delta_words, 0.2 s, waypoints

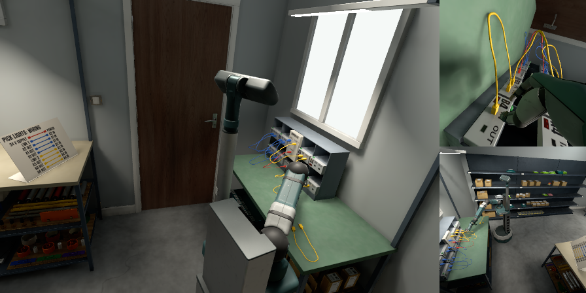R 632 814 1341, 81 47 35, -40 2 92, 17, tips 16 24 124, 15 70 125, 6 44 69. Base. Camera 918, 4 41 91, 100 -10 0

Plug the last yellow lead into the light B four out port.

R left 11 up 11 near 5 tipaway 0 close 1t500500500i500498500m500500502 B500500500
